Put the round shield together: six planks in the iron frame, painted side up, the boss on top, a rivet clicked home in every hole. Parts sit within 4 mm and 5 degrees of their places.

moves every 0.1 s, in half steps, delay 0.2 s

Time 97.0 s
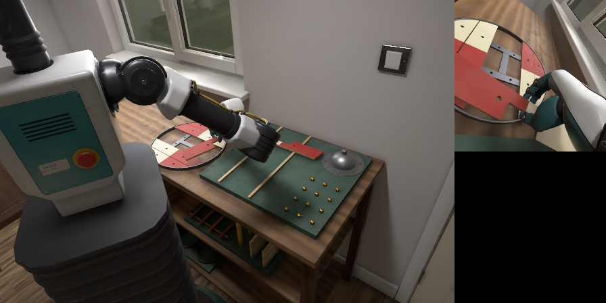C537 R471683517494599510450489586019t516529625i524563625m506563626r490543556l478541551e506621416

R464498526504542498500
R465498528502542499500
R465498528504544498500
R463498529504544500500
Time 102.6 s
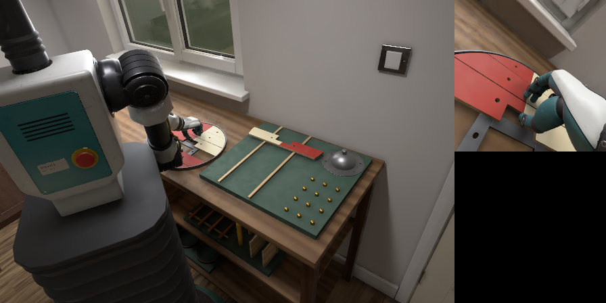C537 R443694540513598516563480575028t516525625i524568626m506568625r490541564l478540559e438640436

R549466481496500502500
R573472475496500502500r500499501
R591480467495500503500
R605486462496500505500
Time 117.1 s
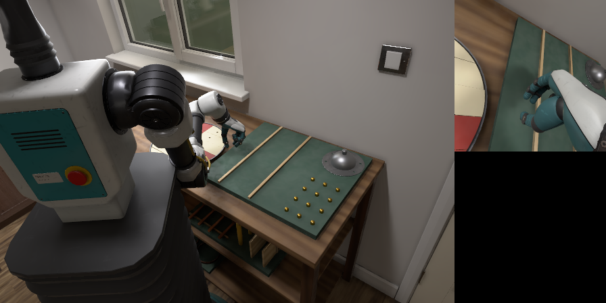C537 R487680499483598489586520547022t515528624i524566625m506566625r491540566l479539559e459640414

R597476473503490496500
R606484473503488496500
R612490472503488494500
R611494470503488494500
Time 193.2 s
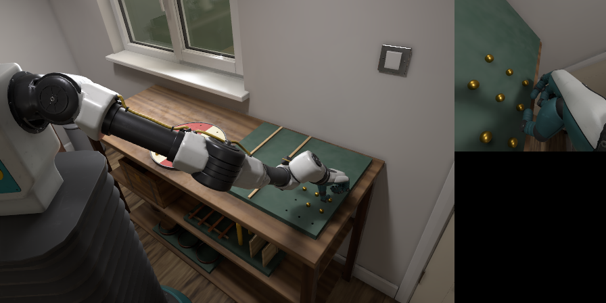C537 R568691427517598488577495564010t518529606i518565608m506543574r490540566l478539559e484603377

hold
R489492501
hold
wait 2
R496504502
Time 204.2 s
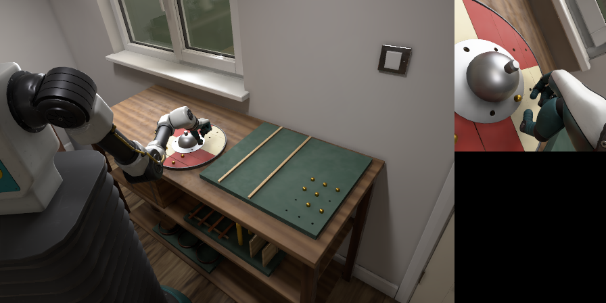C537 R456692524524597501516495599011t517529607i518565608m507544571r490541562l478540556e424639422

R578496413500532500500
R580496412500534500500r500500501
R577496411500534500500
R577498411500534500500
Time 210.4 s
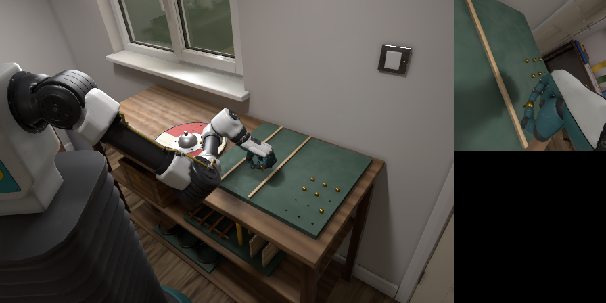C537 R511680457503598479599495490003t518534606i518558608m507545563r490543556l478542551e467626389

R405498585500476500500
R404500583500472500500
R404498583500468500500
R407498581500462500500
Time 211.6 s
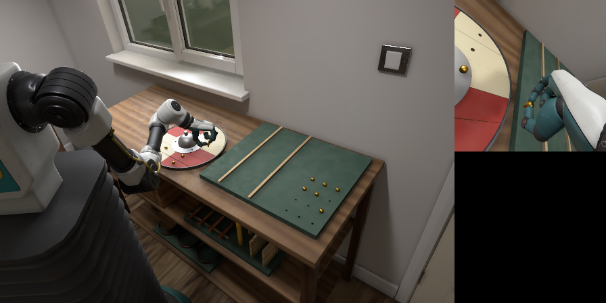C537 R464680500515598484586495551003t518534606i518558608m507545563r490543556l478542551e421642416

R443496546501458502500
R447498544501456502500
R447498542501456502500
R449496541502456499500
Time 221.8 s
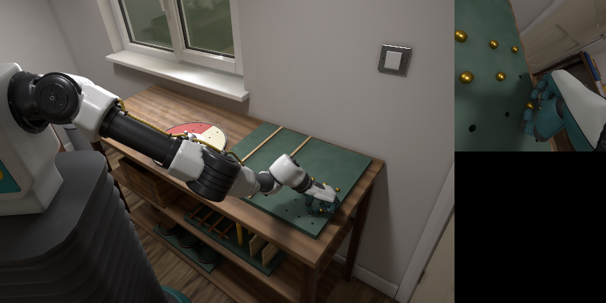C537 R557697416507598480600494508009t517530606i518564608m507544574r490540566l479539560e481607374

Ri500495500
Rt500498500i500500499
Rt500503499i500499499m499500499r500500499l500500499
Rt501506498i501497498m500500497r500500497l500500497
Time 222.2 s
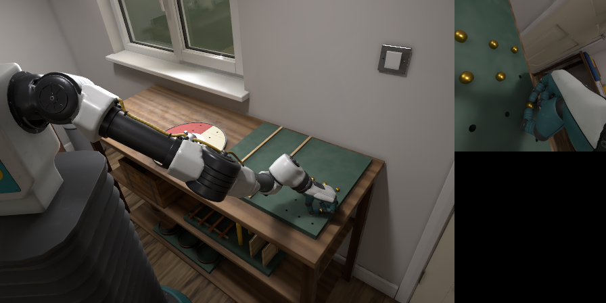C537 R557697416507598480600494508005t517530606i518558608m507544574r490540566l479539560e481607374

Rt501507498i501495498
Rt501504498m500500497r500500497l501500497
Rt500504498m500500497r500500497
Ri501495498m500500497l500501498
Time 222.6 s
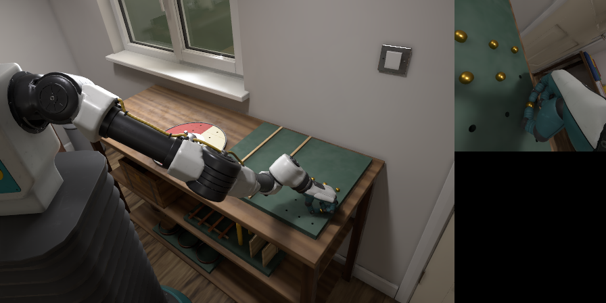C537 R557697416507598480600494508003t518533606i519557607m507544571r490540563l479540557e481607374

Rt500501500i501496499m500500497r500500497l500500498
Rt500501499m500500497l500500498
Ri500496498r499501498l500501498
Rl500501499
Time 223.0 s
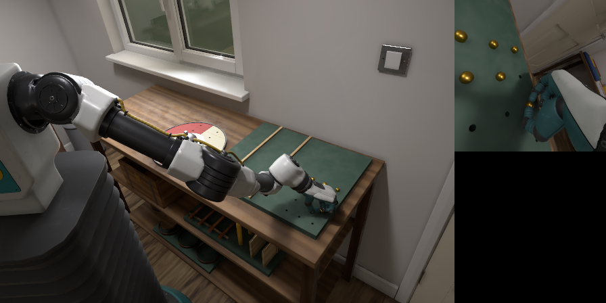C537 R557697416507598480600494508002t518533606i519558608m507544568r491540560l479540554e481607373

R498490501
R497482499
R498470501
R496464502t500502499r500501500
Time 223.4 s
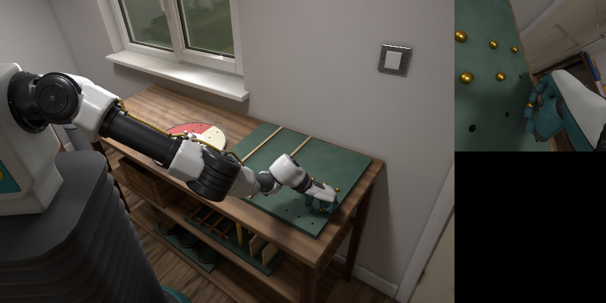C537 R557697416507598480600494508003t518533606i518557608m507544566r490541558l479541553e481607373

R486458512500498500500
R468458526498496501500
R448462543498492501500i501496498m500501499r500501499
R434468558498490501500t500503498i501495497l500500499
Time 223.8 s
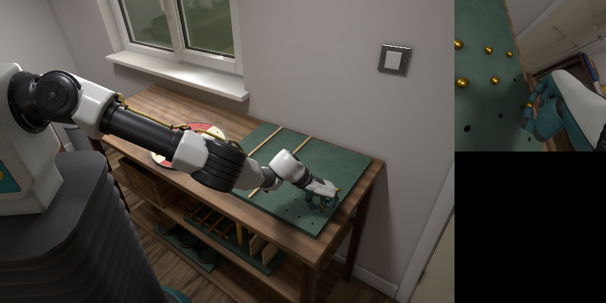C537 R557691417507598480599494508003t518533607i518557608m507544566r490541558l478541553e485598372

R420476567500490500500t500504498m500501498r500501498
R413484576500488500500i501494497l500501499
R408490578501488502500l500501499
R408494578501486502500m500500499
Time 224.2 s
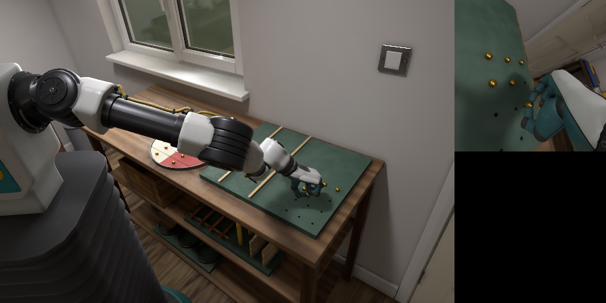C537 R548686425509598480599494514003t518533606i518557608m507545565r490542558l478541552e489589374

R409496580500486500500t500501499i501496498
R409498580500486500500m500499501r500500501l501499501
R408498583500486500500m500499502
R409498580500486500500r500500502
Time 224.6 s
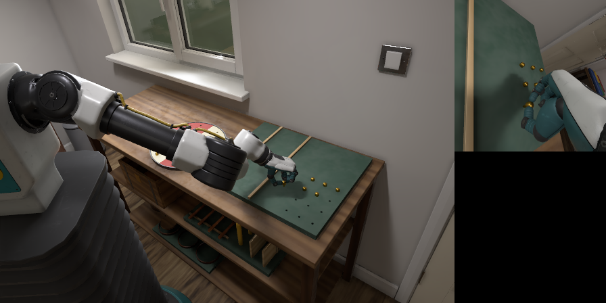C537 R529685441510598481597494523003t518533607i518557608m507545563r490543556l478542551e483602373

R409498580500486500500
R411498579500486500500
R411498579500486500500
R409498580500486500500t499502499m500500501l500500501
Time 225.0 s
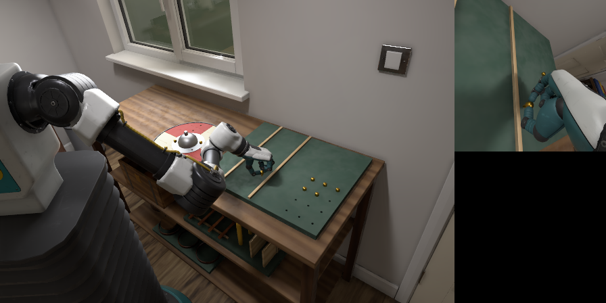C537 R514685455512598482595494531003t518533607i519557608m507544565r490542558l479541552e469623379

R411498579500486500500
R409498580500486500500r500500499
R409498580500486500500m500500499
R409498580500488500500
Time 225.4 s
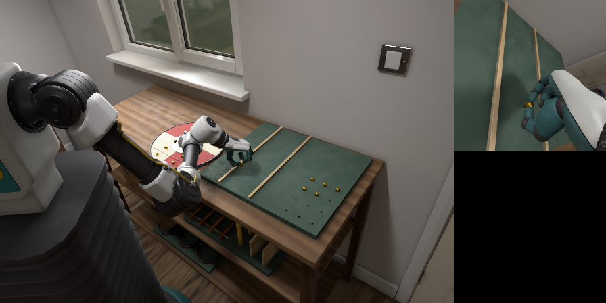C537 R494685472513598483591495541003t517533607i519557608m507544566r490543559l478541553e451637390

R411498579500488500500
R410498578500486500500
R410496578502486499500
R410498578502486499500
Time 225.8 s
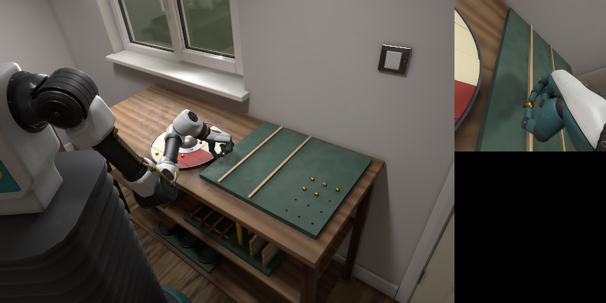C537 R477685488515598484588495548003t517533607i519557608m507544565r490542558l478541553e433643404

R411502579501486502500
R412508577501486502500
R418512571500488500500
R423518564502488499500l500500499
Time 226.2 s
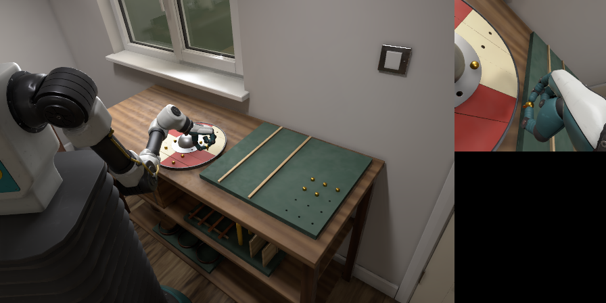C537 R460685503516598485583495556003t517533607i519557608m507544565r490542558l478541553e418642417

R440520550502490499500t501503498i501495497
R455522535m500501499r500500499l500501499
R476514519501496502500t501504498i501494497
Rt500504498m500501499r500501499l500501499
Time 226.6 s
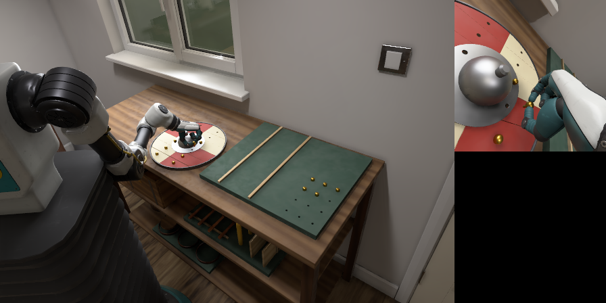C537 R446689516517598487578495563003t517533607i519557608m507544565r490542558l478541552e409638427

Rt500503498i501495497m500500499
Rt499501499i500496498l501500500
Rt500501499m500499501r500499501l501499501
R498500496499500498500m500499502
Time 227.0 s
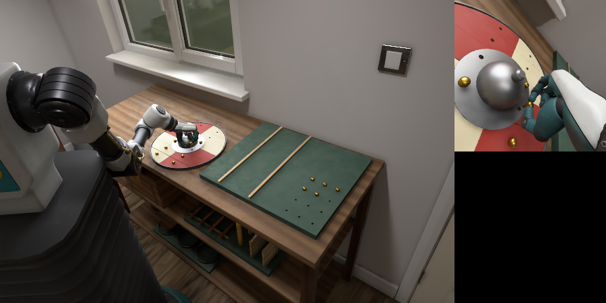C537 R443691519517598487577495564003t518533607i519557608m507545564r490543557l478542551e407637429

R499508494498500496500r500499501l500499501
R499514494498502496500
R497516495
R498512496
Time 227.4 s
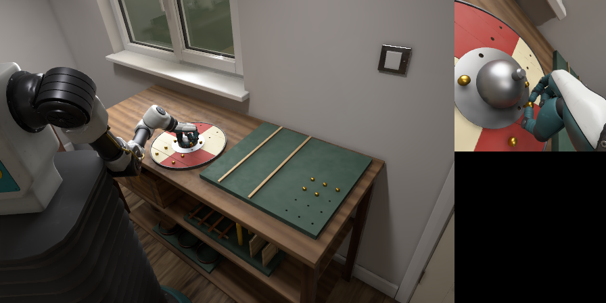C537 R443692518517598487577495564003t518533607i518557608m507544565r490542557l478541552e407637429

R498510496
R499510498
R499512498
R499514498
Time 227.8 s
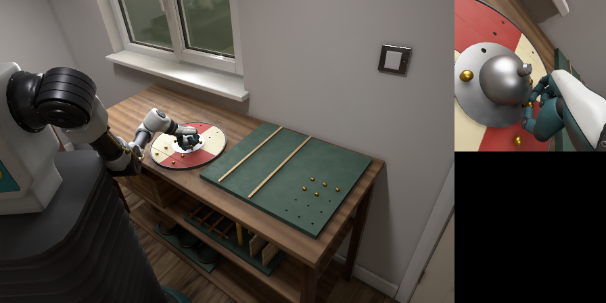C537 R443695518518597486577494563003t518533607i518557608m507544565r490542558l478541553e407637429

R499514498
R499512498
Rt500502499m500500501
R501502497t500503499i501495498m500501500
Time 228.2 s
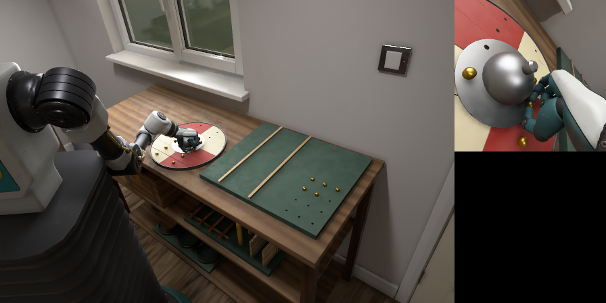C537 R443698518519597486577494563003t518533606i518557607m507544565r490542558l478541553e407636430

R501494497i501494497m500501499r499501499l501501499
R501490497t500504498m500501498
R498490496t500505497i502493496r500501498l500501499
Rt500506497m500500499
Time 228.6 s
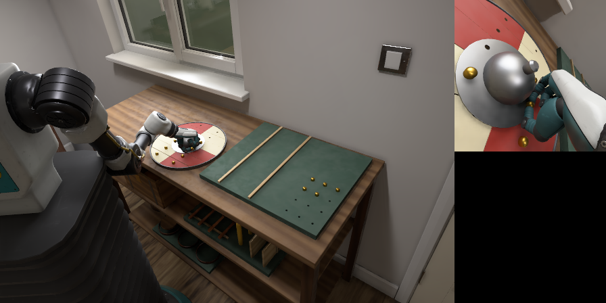C537 R443698518518597486577494563003t518533606i518557607m507545565r490542558l478541552e407636430

Ri501493496
R499492498
R498496496
R498496496
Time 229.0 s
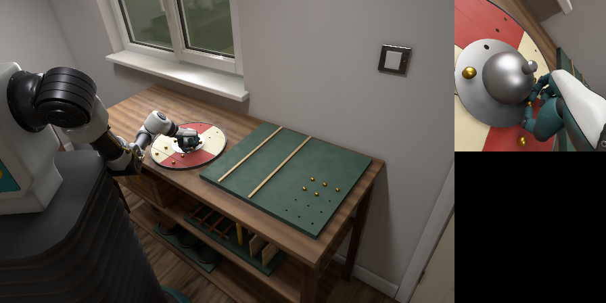C537 R443698518518597486577495563003t518533606i519557608m507545563r490543556l478542551e407636430

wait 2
Rt499505498i501494497
R499494498t500502499i501497499
R499490498t500499500i500501500
R499484498t500497500i499503500
R499474498t500495500i499505500
R501466497t500497500i499506500m500499502r500499502l500499501
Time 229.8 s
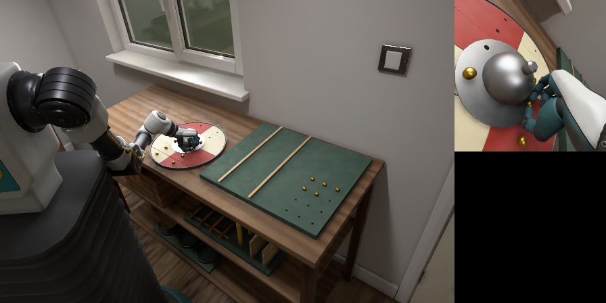C537 R443697518519597486577494563004t518533607i519558608m507545563r490543556l478542551e407636430

R513460491m500499505r500497503l501498503
R531458481m500500506r500498506l501497504
R556462468500504500500m500500506r500500504l501499505
R574468456500506500500m500500505r500500503
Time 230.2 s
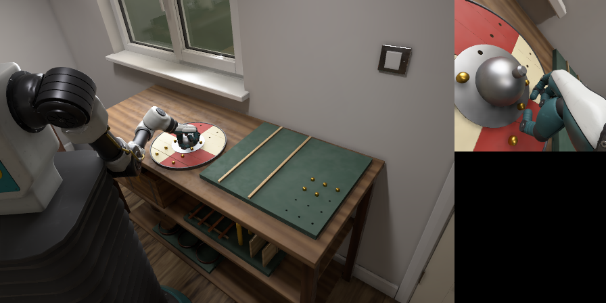C537 R444692517518597486577494563010t518529607i518564608m507544566r490542558l478541553e407637428

R589478446500506500500m500499504r500500502l500500503
R596484442500506500500r500500502
R600490437500508500500r500500502l500500502
R599494436500508500500r500500502
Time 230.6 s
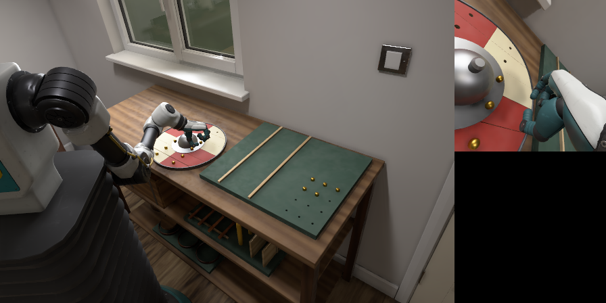C537 R457686510518597486579494561010t518529607i518565608m507544573r490541563l479539558e416640422

R600496433500508500500
R598496432500506500500r500499501
R597496430500506500500
R594496430500506500500
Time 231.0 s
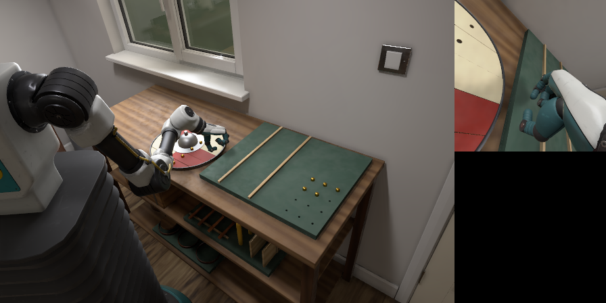C537 R474686499517597485581495558010t518529607i517565608m507543574r490541565l478539559e432641412

R595496427499508498500
R595496427499508498500
R594496425500508500500
R591496424500508500500
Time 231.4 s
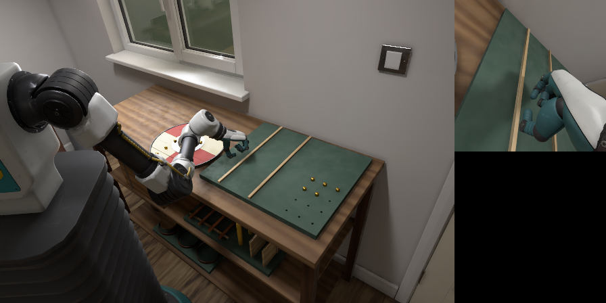C537 R493686486516598485584495554010t518529607i517565608m507543574r490540566l478539560e449637400

R589496421500508500500
R586496420500508500500
R586494420500506500500
R586496418500506500500
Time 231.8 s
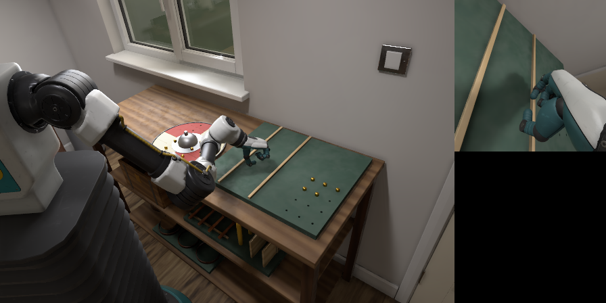C537 R514686470515597484587495549010t518529607i517565608m507543574r490540566l478539560e465627387

R585496416500508500500
R584496415500508500500
R581494414500508500500
R580496412500506500500
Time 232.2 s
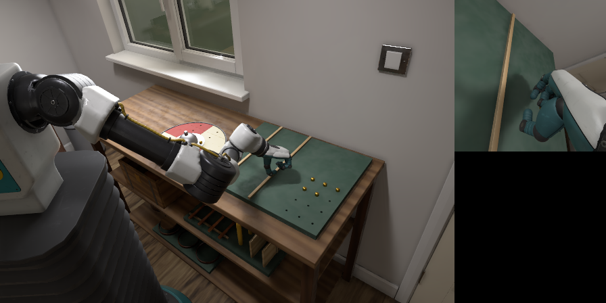C537 R531686454514598483589495545010t518529607i517565608m507543574r490540566l478539560e479611378

R577496411500508500500
R576494409500508500500
R574494409502508499500
R571494408499506498500
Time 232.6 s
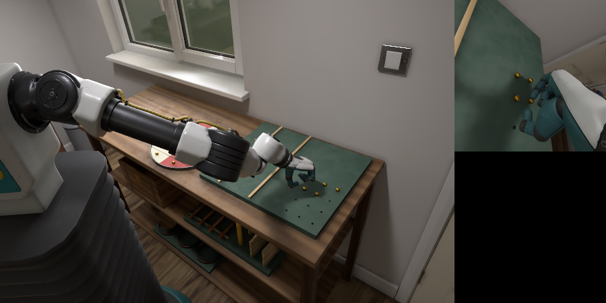C537 R547686437513598483591495541010t518529607i517565608m507543574r490540566l478539560e488594374

R564494412499506498500
R557492420500506500500
R544492434
R531494452500504500500
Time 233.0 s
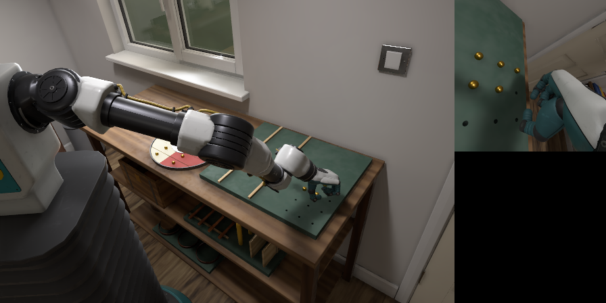C537 R561686420512598482593495537010t518529607i517565608m507543574r490540566l478539560e490587373

R514494475499502498500
hold
hold
hold
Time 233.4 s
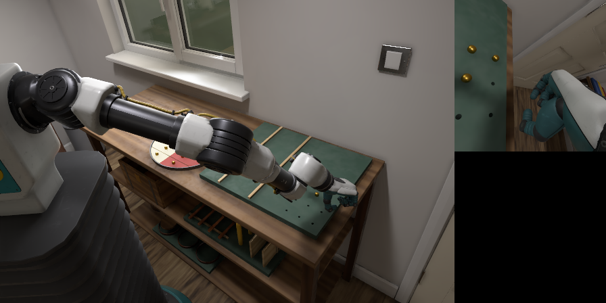C537 R569686410512598483594495534010t518529607i517565608m507543574r490540566l478539560e489589371

hold
hold
R493492499
R491490500
hold
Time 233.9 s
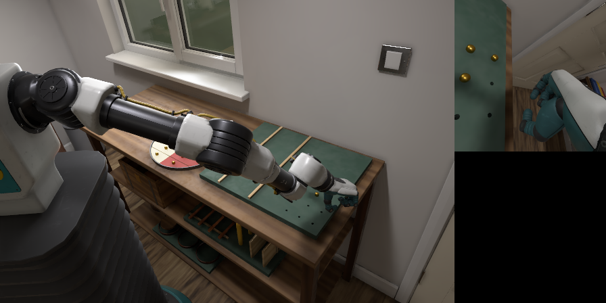C537 R569686410512598482594495534010t518529607i517565608m507543574r490540566l478539560e489589371

R492492502
hold
hold
hold
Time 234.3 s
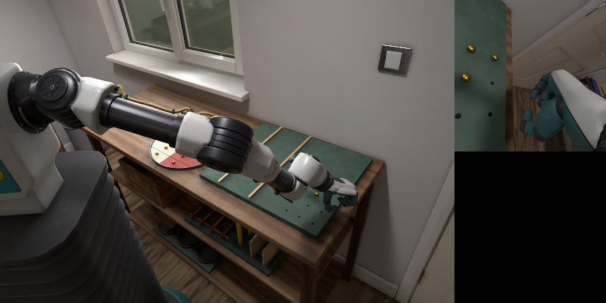C537 R568686410512598482594495534010t518529607i517565608m507543574r490540566l478539560e489587371

B503501500
B512505500
B525510499
B536515499
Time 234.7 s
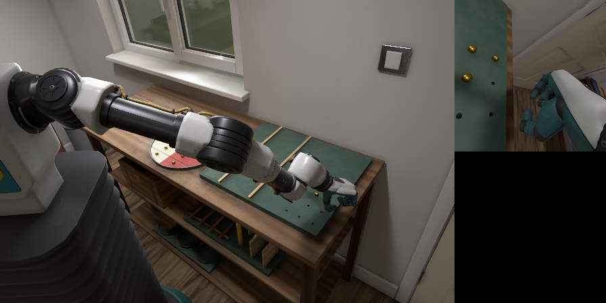C537 R568686410512598483594495534010t518529607i517565608m507543574r490540566l478539560e489587372

B542517499
B543518500
B539516500
B530512500
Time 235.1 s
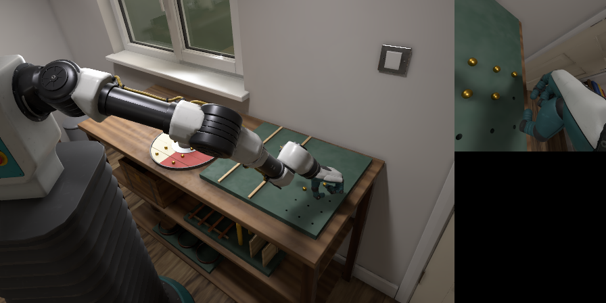C537 R562685426512598482594494534010t518529607i517565608m507543574r490540566l478539560e484587385

B517507499
hold
hold
hold
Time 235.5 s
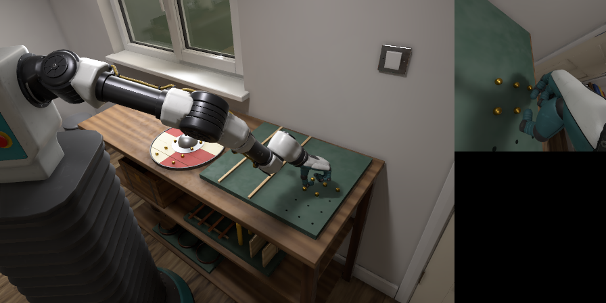C537 R557685437512598482594495534010t518529607i517565608m507543574r490540566l478539560e478588397

hold
hold
hold
hold
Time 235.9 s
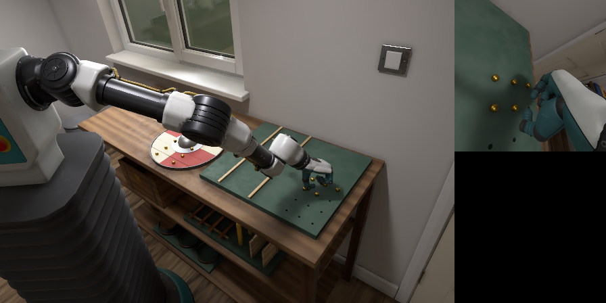C537 R558686435512598482594495534010t518529607i517565608m507543574r490540566l478539560e478588397

hold
hold
R496500497
R496508497
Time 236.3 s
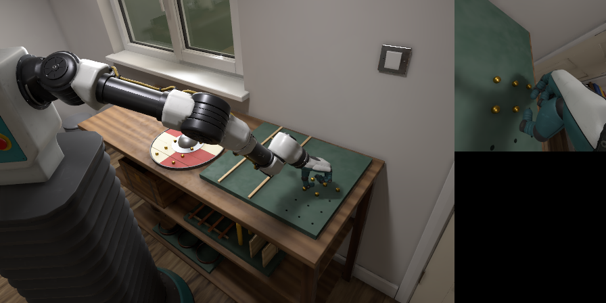C537 R557685436512598482594495534010t518529607i517565608m507543574r490540566l478539560e478587397

R496518497
R496522497
R495516498
R495504498
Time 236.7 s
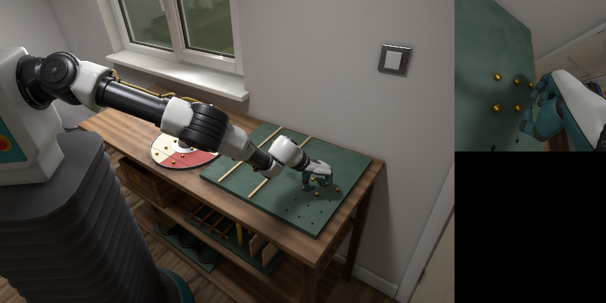C537 R558689435512598482594495534010t518529607i517565608m507543574r490540566l478539560e476592396

hold
hold
R498504501
R501514502
R498522501
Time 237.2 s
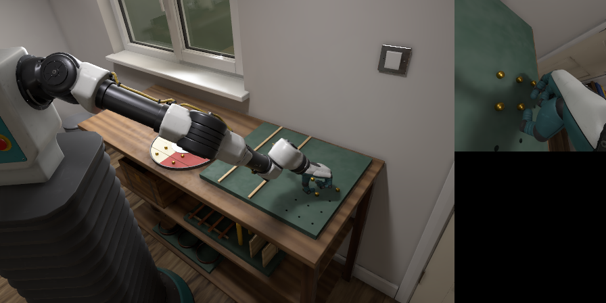C537 R558691435512598482594495534010t518529607i517565608m507543574r490540566l478539560e474597396

R496520502
R494516501
R494508501
R494502501
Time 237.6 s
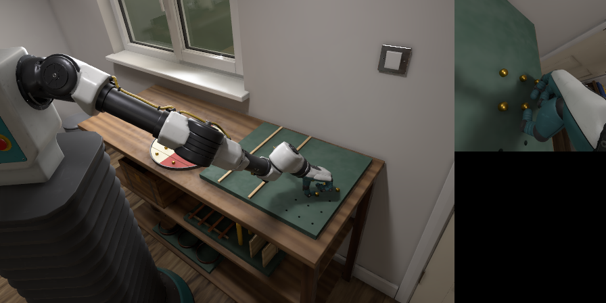C537 R558695435512598482594495534010t518529607i517565608m507543574r490540566l478539560e471604399

hold
hold
Rt500505500i501495500
hold
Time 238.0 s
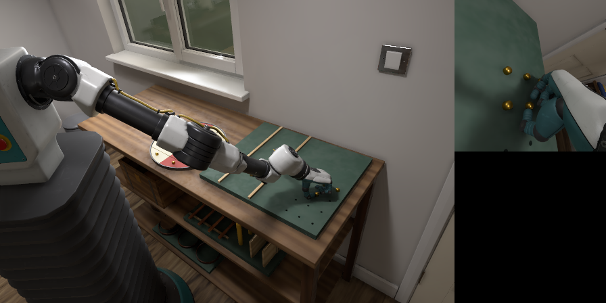C537 R558697435512598482594495534010t518529607i517565608m507543574r490540566l478539560e470607400

Ri501495500
Rt500498500i500495500
Rt500497500i500495500
Rt500500499i500499499
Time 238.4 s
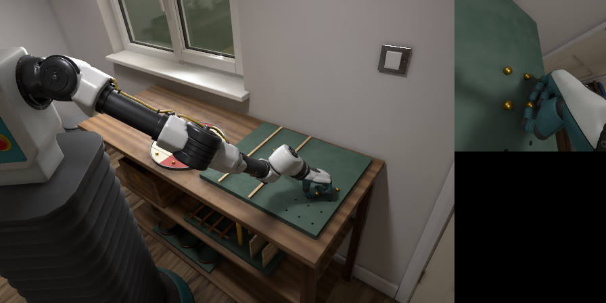C537 R558697435512598482594495534004t518533607i519559608m507543574r490540566l478539560e470607400

Rt500505498i500499498m500500499r500501499l500500499
Rt501508497i501497497m500500497r500500497l501500497
Ri501495497
Rt501507497i501493497m500500497r500500497l501501497
